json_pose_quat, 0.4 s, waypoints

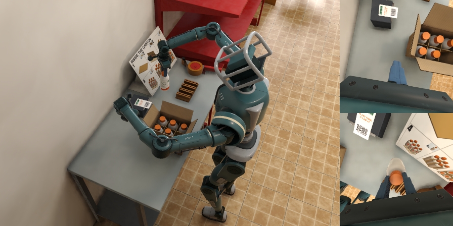R 554 -208 1072, 0 0 -100, 70 -71 1, 32. L 551 229 1117, -1 -34 -94, -100 4 0, 0. Base. Camera -48 1089 2432, 25 -58 -78, -92 -39 -1
{"right": {"position": [0.554, -0.208, 1.072], "rotation": [0.002, 0.924, 0.381, 0.001], "gripper": 0.032}, "left": {"position": [0.551, 0.229, 1.117], "rotation": [0.123, 0.683, -0.710, 0.122], "gripper": 0.000}, "base": [0.000, 0.000, 0.000]}

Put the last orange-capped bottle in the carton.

{"right": {"position": [0.475, -0.124, 1.183], "rotation": [0.002, 0.925, 0.381, 0.002], "gripper": 0.011}}
